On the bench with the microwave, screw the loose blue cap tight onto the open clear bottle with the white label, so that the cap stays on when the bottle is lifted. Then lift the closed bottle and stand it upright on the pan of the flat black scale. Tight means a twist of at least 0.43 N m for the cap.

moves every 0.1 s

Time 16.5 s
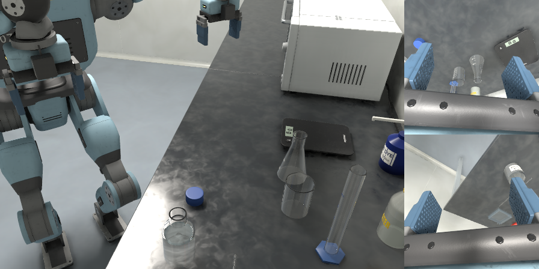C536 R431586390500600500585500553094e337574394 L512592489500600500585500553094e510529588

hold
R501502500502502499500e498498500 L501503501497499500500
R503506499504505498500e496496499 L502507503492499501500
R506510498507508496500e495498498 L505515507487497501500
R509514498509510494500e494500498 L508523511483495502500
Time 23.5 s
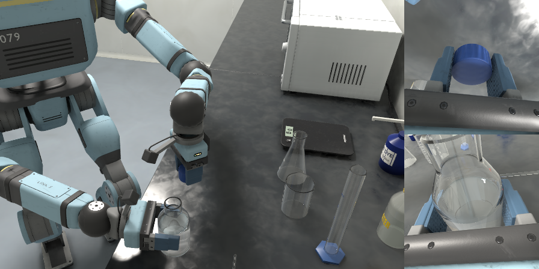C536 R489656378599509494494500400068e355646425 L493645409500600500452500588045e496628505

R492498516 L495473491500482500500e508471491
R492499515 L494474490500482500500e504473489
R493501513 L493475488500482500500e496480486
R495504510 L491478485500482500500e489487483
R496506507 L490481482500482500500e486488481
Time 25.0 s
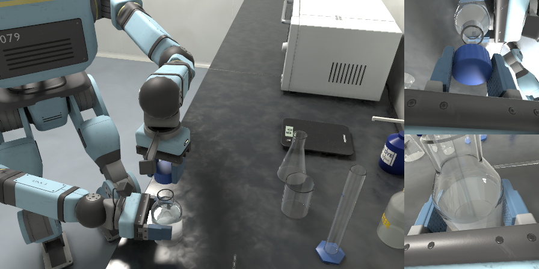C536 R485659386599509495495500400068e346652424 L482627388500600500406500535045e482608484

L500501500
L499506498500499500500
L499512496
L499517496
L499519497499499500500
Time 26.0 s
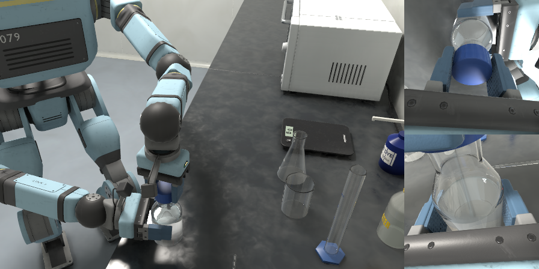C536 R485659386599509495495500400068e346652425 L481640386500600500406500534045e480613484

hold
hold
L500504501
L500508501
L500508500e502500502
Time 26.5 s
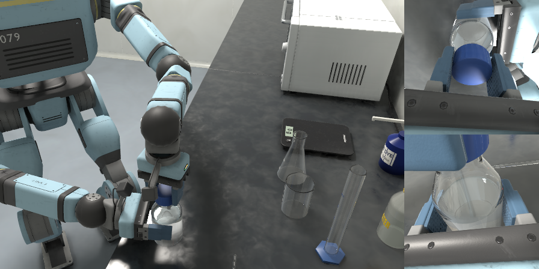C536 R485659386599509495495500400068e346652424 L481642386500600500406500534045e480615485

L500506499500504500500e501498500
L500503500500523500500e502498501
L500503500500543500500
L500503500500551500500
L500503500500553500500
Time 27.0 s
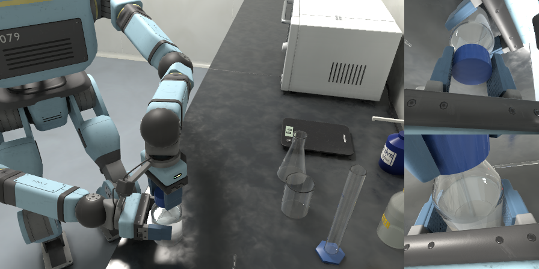C536 R485659386599509494494500400068e346652425 L481643386500600499444501583045e482613485

L500503500500554500500e505493501
L500503500501554500500
L500503500501554500500
L500503501500554500500
L500503501500554500500
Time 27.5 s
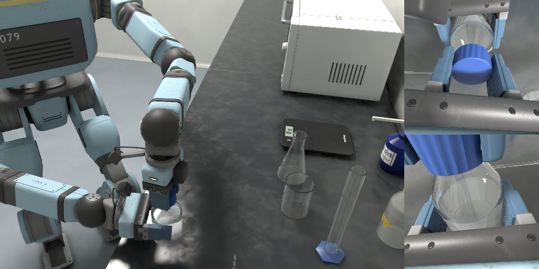C536 R485659386599509494494500400068e346652425 L481643386500600499542501591045e484610486

L500503500501554500500e502493500
L500503500501553500500
L500503501500553500500
L500503501500554499500
L500503500500554499500e503494501
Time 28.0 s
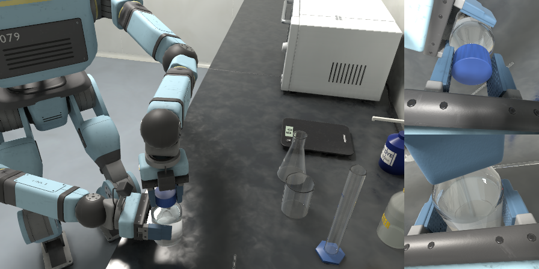C536 R485659386599508494494500400068e346652425 L481643386500600500599500512045e485607486

L500503500500554499500
L500503500500554500500
L501503500500554500500
L500503501500553499500
L500503501500553499500e503495501
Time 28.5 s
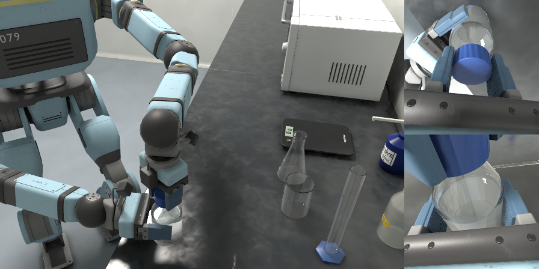C536 R485659386599508494494500400068e346652425 L481643386500600500563500422045e486604486

L501503500500554500500
L501503500500554500500
L501503500500554500500
L501503500500554500500
L501504500499553500500e503496500
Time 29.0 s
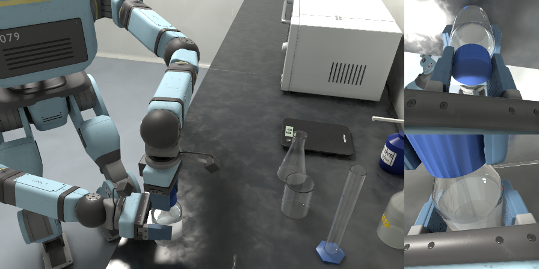C536 R485659386599509494494500400068e346652425 L481643386500600500466500406045e486602486

L500504500499553500500e503496500
L500504500500554500500e502496502
L500504500500554500500
L501504500500550500500
L500503500500531500500
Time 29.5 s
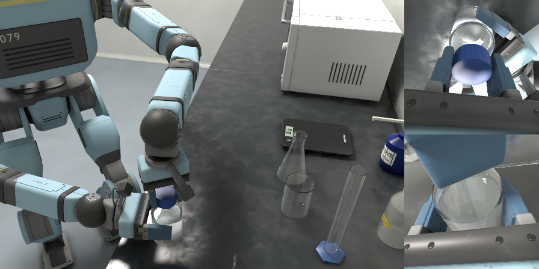C536 R485659386599509494494500400068e346652425 L481644386500600500404500473045e487600486

L500503500500511500500
hold
hold
L500503500500500500515
hold
hold
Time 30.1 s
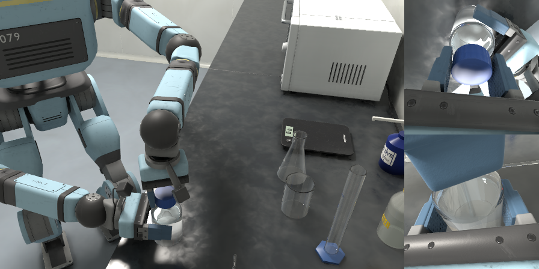C536 R485659386599509495495500400068e346652425 L481644386500600500403500477060e487600486

hold
L500499500500497500500
L500499500500478500500
L500500500500458500500
L499500500500450500500
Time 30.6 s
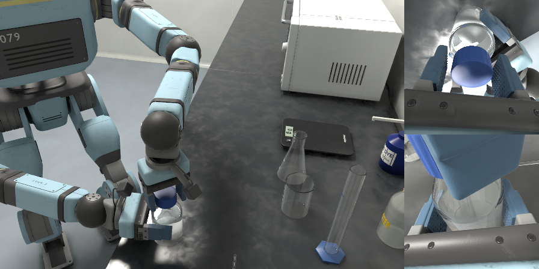C536 R485659386599509495495500400068e346652425 L481644386500600500416500446060e487601486

L500499500500448500500e500500501
L500499500500448500500
L500499500500448500500
L499500501500448500500
L500500501500448500500
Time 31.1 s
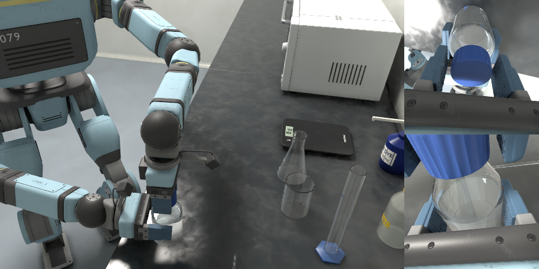C536 R485659386599509495495500400068e346652425 L481644386500600500499500400060e487603486

L500499500500448500500e499502499
L500499500500448500500
L500499500500448500500
L500500500500452500500
L500500500500470500500
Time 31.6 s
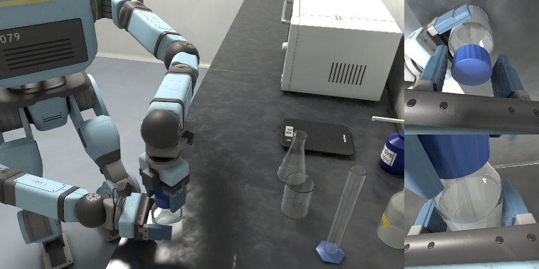C536 R485659386599509495495500400068e346652425 L481644386500600500582500443060e486605486

hold
hold
hold
L500499500500500500481
hold
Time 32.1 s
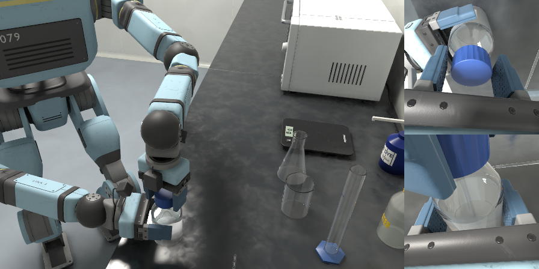C536 R485659386599509495495500400068e346652425 L481644386500600500587500451060e486606486

hold
hold
hold
hold
hold
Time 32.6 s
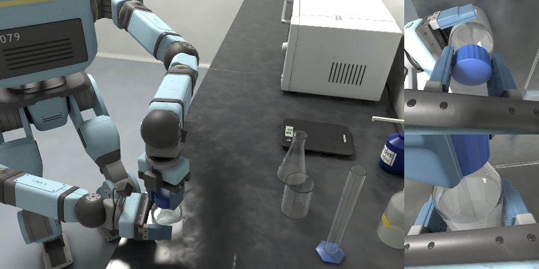C536 R485659386599509495495500400068e346652425 L481644386500600500587500451046e486606486

hold
L500500500500512500495e502494500
L500500500500533500500
L500501500500548499500
L500501500500552499500
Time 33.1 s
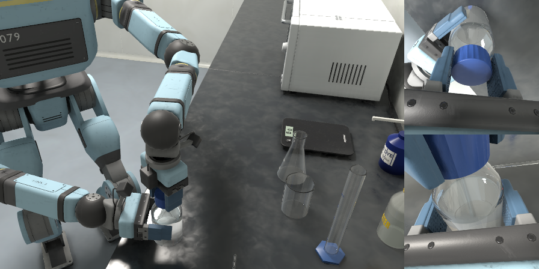C536 R485659386599509494494500400068e346652425 L481644386500600500558500419046e486604486

L500501501500552500500
L500501500500552500500
L500501500500552499500e501495499
L500501500500552499500
L500501500500549500500
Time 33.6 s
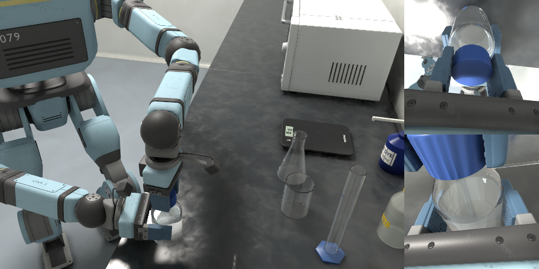C536 R485659386599508494494500400068e346652425 L481644386500600500463500407046e487602486

L500501500500544500500
L500501500500538499500
L500501500500532500500e502495502
L500500500500523500500
L500500500500512500505
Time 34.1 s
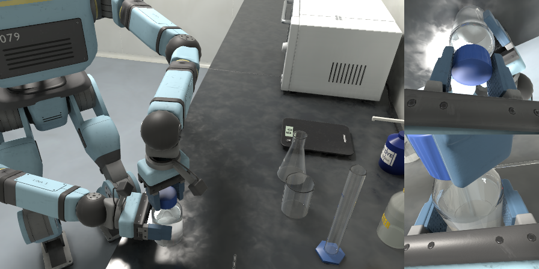C536 R485659386599508492492500400068e345652424 L481644386500600500417500445046e487600486

hold
hold
hold
hold
R499501501500497500526 L500500500500502500490
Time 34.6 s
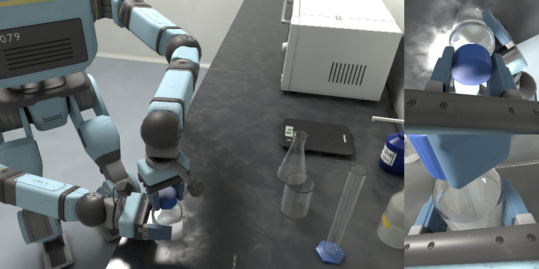C536 R485659386599508492492500400068e345652424 L481644386500600500415500447045e487600486

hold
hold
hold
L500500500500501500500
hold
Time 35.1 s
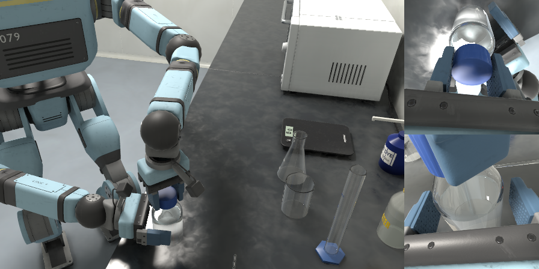C536 R485660386599508494494500400094e346652425 L481644386500600500414500449045e487600486

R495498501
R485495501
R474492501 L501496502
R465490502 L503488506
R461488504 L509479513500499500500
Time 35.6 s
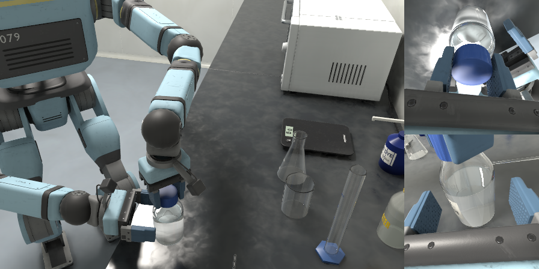C536 R474657386599509494494500400094e332651417 L482643387500600500414500449045e489600488

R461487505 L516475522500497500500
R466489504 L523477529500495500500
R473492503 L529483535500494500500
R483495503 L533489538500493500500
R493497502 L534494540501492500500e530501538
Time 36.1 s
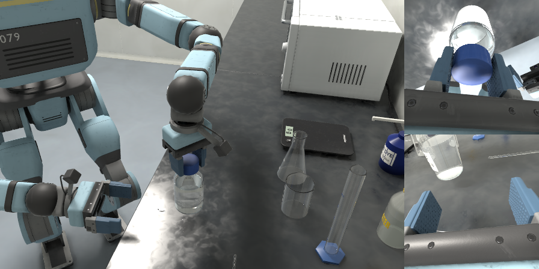C536 R458652388599509495495500400094e313642406 L495633404501600499419500441046e505599503

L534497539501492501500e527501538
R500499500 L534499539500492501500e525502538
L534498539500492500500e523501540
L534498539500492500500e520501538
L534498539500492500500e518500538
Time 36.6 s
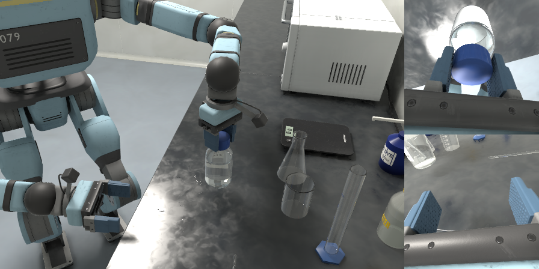C536 R458652388600508495495500400094e313643406 L513633426500600500429500429045e518600525

L534498539501492500500e516498540
L533498539501492500500e514497539
L533498538500492500500
L534498538500492500500
L534498538500492500500
